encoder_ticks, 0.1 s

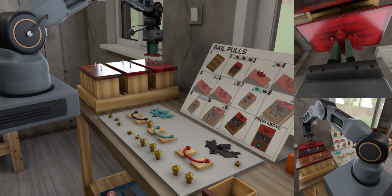R joints -14 57 52 0 71 21, 653 151 204, 0 0 -100, 12 99 0, 15. Torso joints 581. Base. Camera -81 -795 376, 56 76 -32, 80 -60 0
1885,2695,2639,2046,2859,2287,15,581,0,0,2048

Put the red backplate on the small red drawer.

1884,2697,2645,2046,2851,2288,0,581,0,0,2048
